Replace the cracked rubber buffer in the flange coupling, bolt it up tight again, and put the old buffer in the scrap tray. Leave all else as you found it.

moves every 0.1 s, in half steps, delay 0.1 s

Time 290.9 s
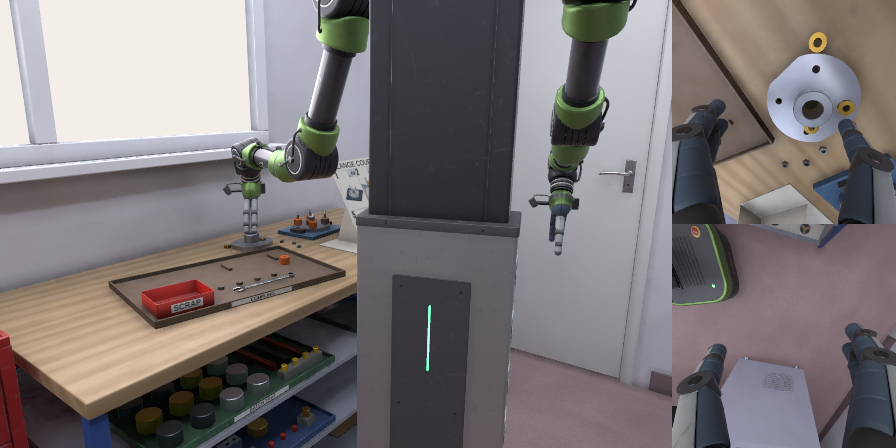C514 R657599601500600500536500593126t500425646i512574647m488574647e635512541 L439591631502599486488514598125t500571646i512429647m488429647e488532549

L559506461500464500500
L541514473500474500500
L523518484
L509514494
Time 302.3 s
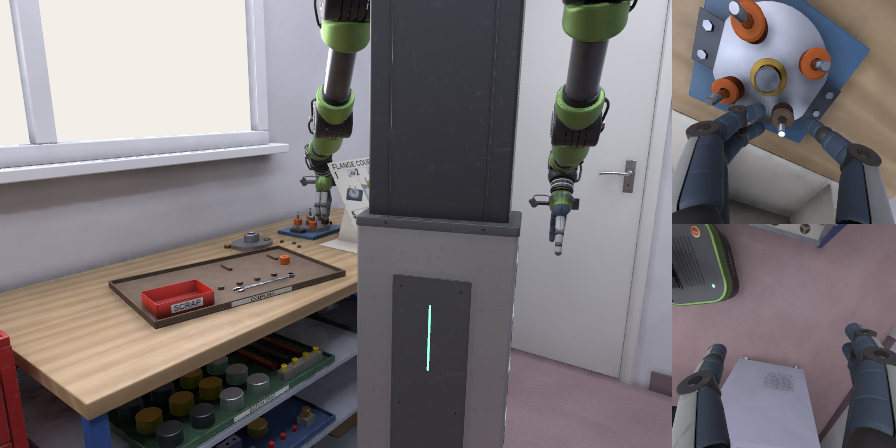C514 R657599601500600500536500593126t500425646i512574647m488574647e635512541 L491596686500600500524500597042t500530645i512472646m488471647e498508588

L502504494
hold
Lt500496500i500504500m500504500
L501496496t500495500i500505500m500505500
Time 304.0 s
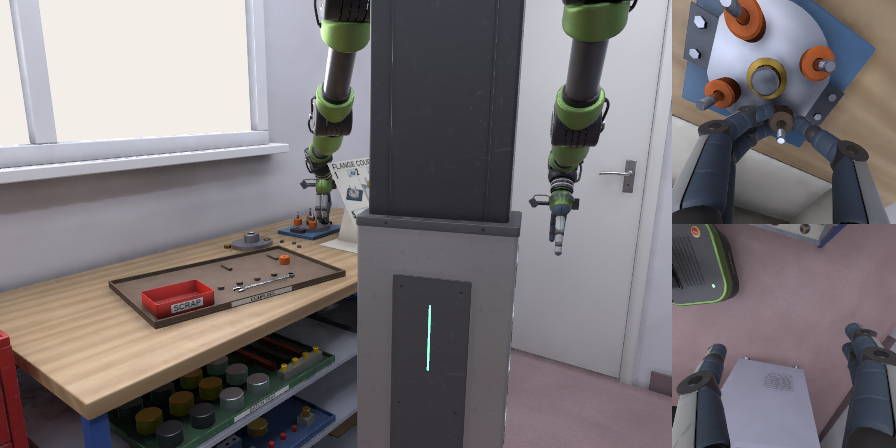C514 R657599601500600500536500593126t500425646i512574647m488574647e635512541 L491596686500600500524500597019t500518645i512482646m488482647e498508589

hold
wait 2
L502496494
L502494494
hold
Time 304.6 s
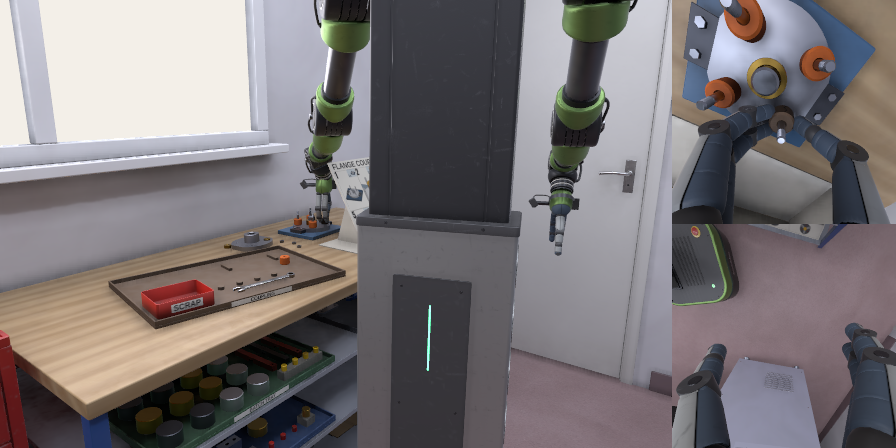C514 R657599601500600500536500593126t500425646i512574647m488574647e635512541 L491596686500600500524500597019t500518645i512482646m488482646e498508588

hold
hold
L501488496
L501476496
L501458496
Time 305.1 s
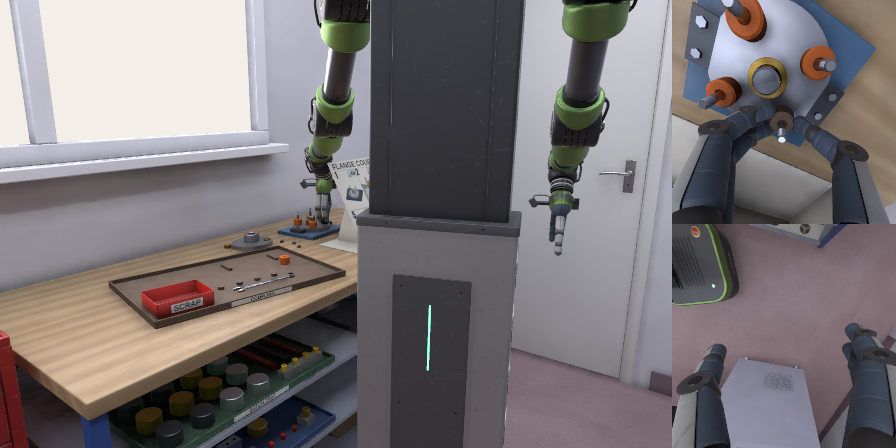C514 R657599601500600500536500593126t500425646i512574647m488574647e635512541 L491595686500600500524500597019t500518645i512482646m488482646e498509588

L502444494
L502432494
L500428493
L497434483497506500500
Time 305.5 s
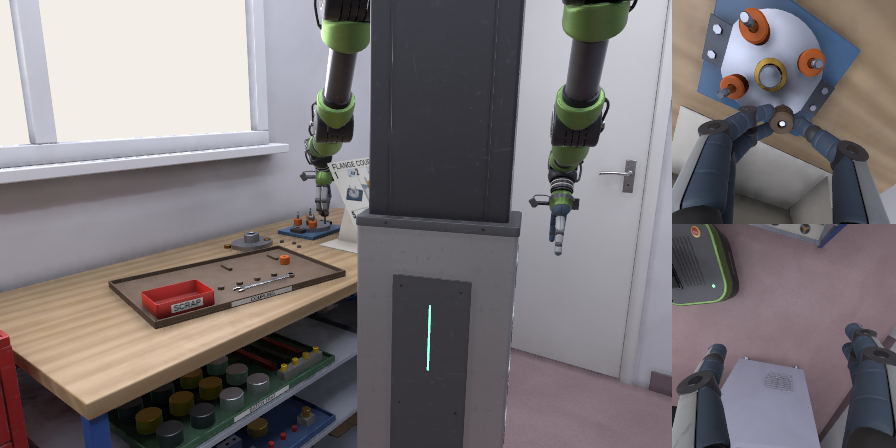C514 R657599601500600500536500593126t500425646i512574647m488574647e635512541 L491586686500600500525500597019t500518645i512482646m488482646e499513583

L490446469494512501500
L479464446490524500500
L468482427487532501500
L463496410484540501500
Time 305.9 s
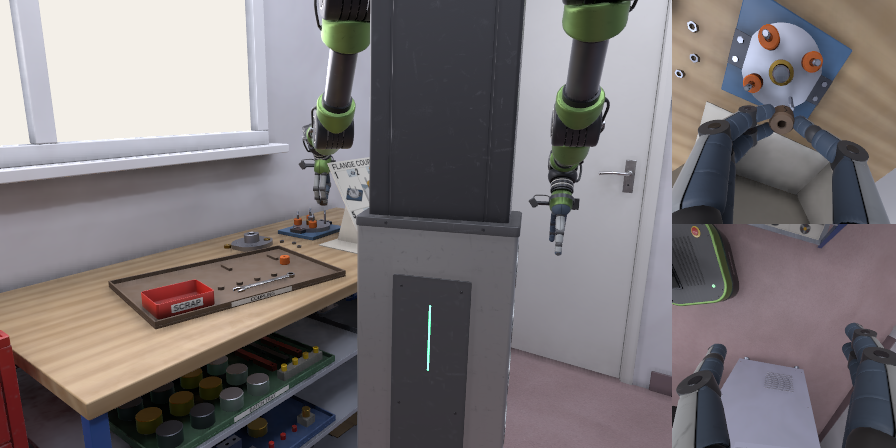C514 R657599601500600500536500593126t500425646i512574647m488574647e635512541 L488578680499600497533503594019t500518645i512482646m488482646e497518578

L462504405484542501500
L459508401485544504500
L461508399485544507500
L461510399486546510500
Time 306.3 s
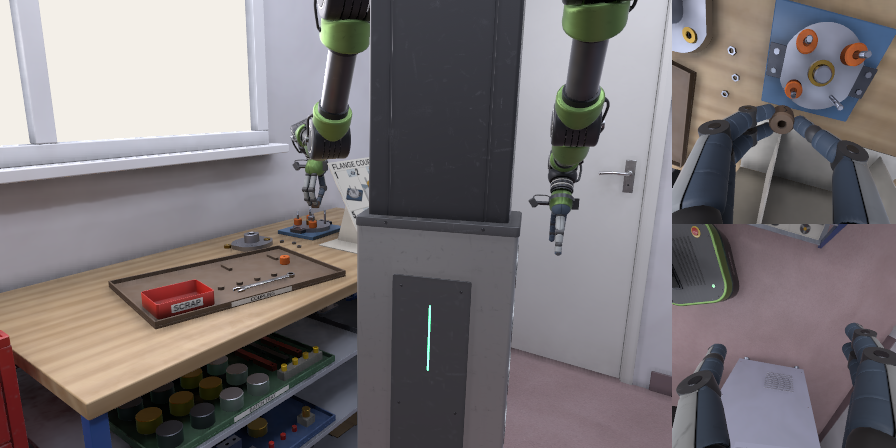C514 R657599601500600500536500593126t500425646i512574647m488574647e635512541 L481579664496599489554511583019t500518645i512482646m488482646e495523570

L462510400488546511500
L462512400489546512500
L462512400491544513500
L461512402492544514500
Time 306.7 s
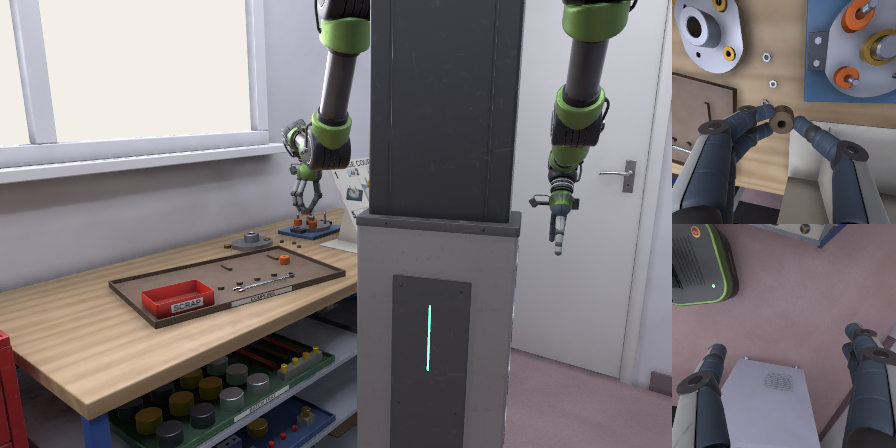C514 R657599601500600500536500593126t500425646i512574647m488574647e635512541 L475581648486598486574520565019t500518645i512482646m488482646e495529560

L461512402495544514500
L461514402497544515500
L462514400497546515500
L461514399497546515500
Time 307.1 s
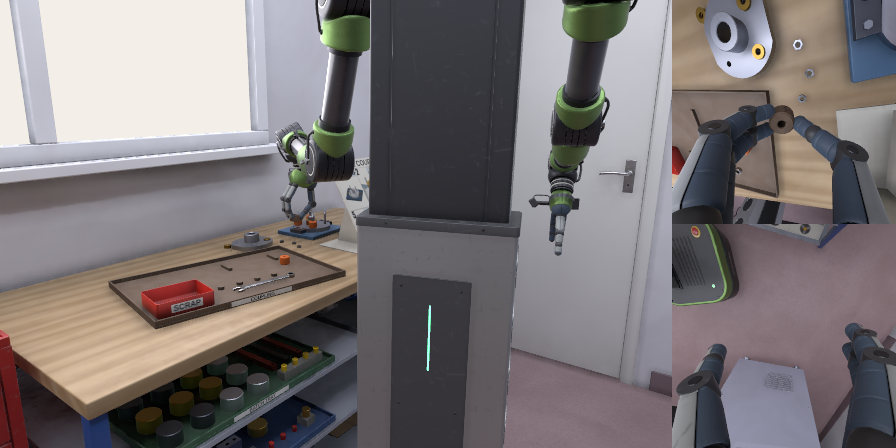C514 R657599601500600500536500593126t500425646i512574647m488574647e635512541 L468583631474596489586528543019t500518645i512482646m488482646e497534547

L461514399497544515500
L461514399497544515500
L461514399497544515500
L460514396496544517500
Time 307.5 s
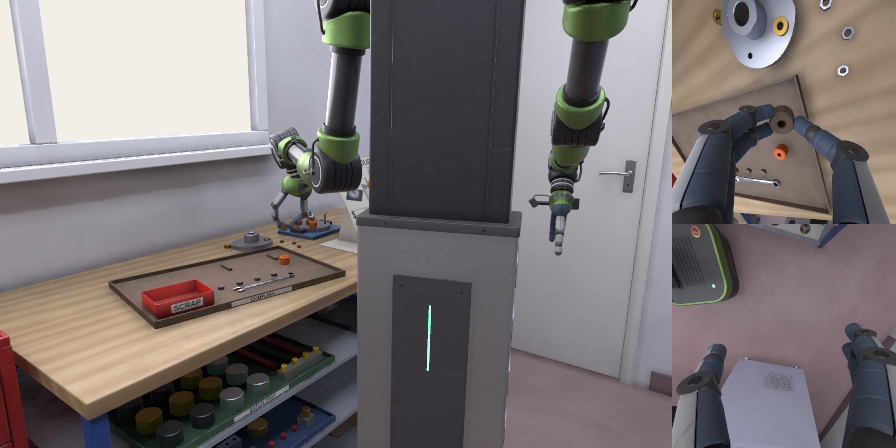C514 R657599601500600500536500593126t500425646i512574647m488574647e635512542 L460586615464593496591536519019t500518645i512482646m488482646e501538534

L457514394496544517500
L458512393494544515500
L458510393492544514500
L456508391490544515500
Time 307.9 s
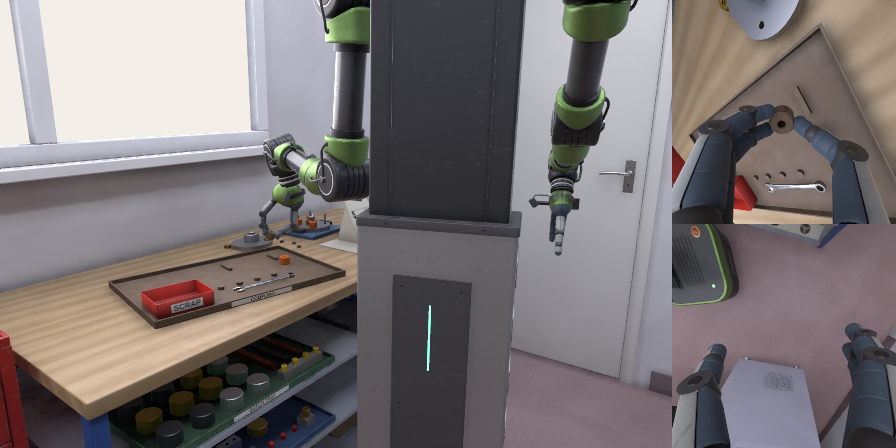C514 R657599601500600500536500593126t500425646i512574647m488574647e635512542 L453588597456590505589544494019t500518645i512482646m488482646e507539520

L455508390490544515500
L455506390488546514500
L454506387488546511500
L454504387488544511500
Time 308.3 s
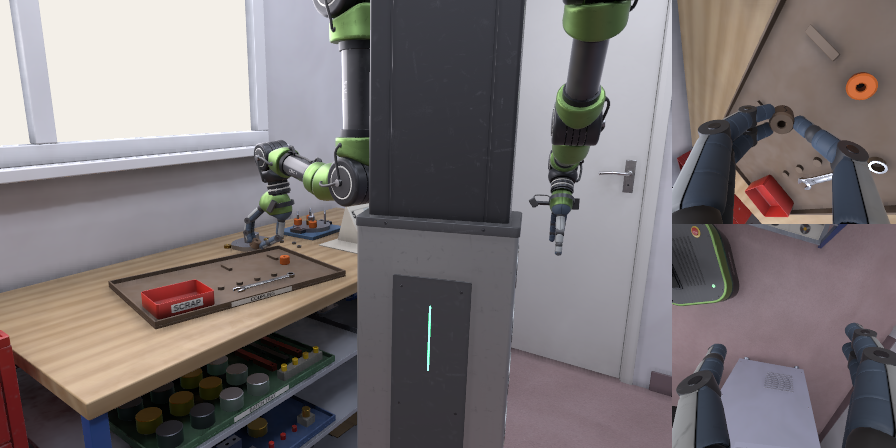C514 R657599601500600500536500593126t500425646i512574647m488574647e635512542 L445590579451586513581550469019t500518645i512482646m488482646e515539511

L451502388487544508500
L451500388487544505500
L451496392486544502500
L451496395485544497500
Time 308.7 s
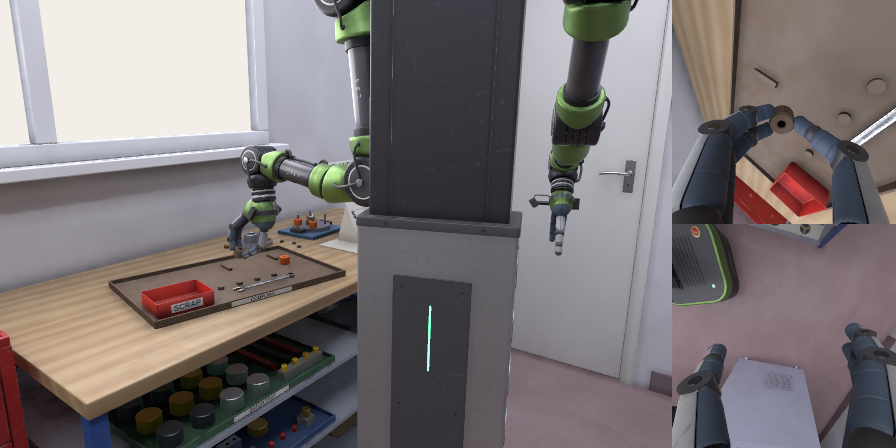C514 R658599601500600500536500593126t500425646i512574647m488574647e635512542 L437590561453586520567550445019t500518645i512482646m488482646e523538510

L451494400483544493500
L452492405484542489500
L454492409483540486500
L456490416481538482500
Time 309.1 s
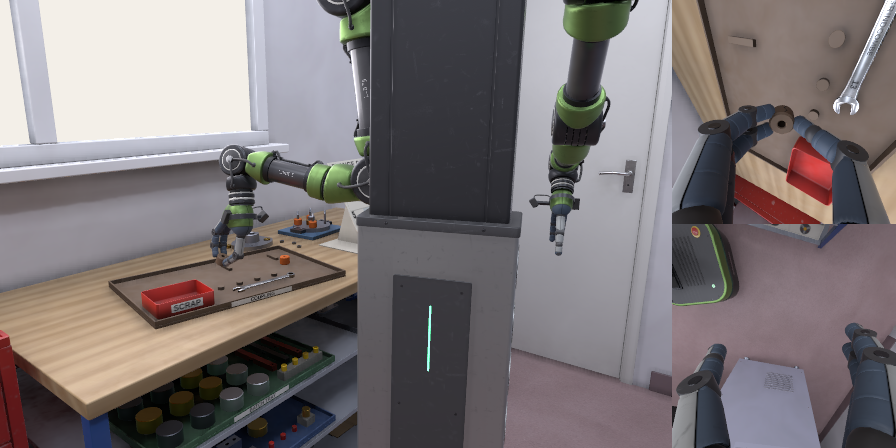C514 R658599601500600500536500593126t500425646i512574647m488574647e635512542 L430589544462590523553541426019t500518645i512482646m488482646e521538515

L457490421479538481500
L457488426478538480500
L459490430478536480500
L461490434476534478500
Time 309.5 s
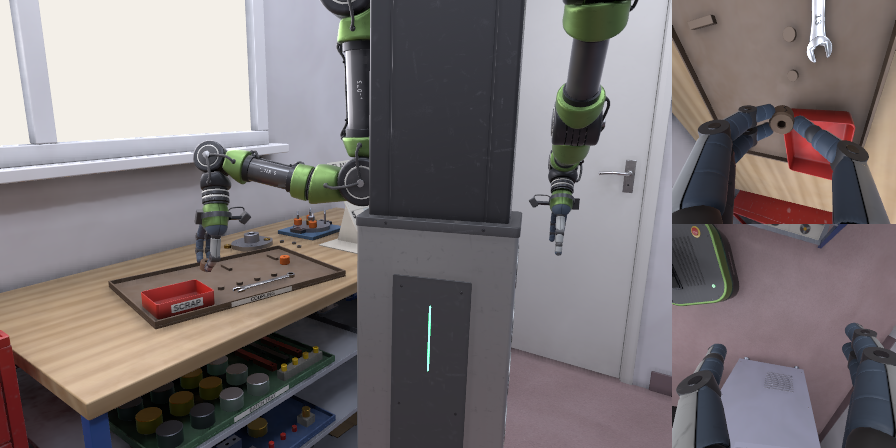C514 R657599601500600500536500593126t500425646i512574647m488574647e635512542 L423588531478596520538527412019t500518645i512482646m488482646e511539518

L464490436473532479500
L465488439473532479500
L468490444475530480500
L475492456480524483500
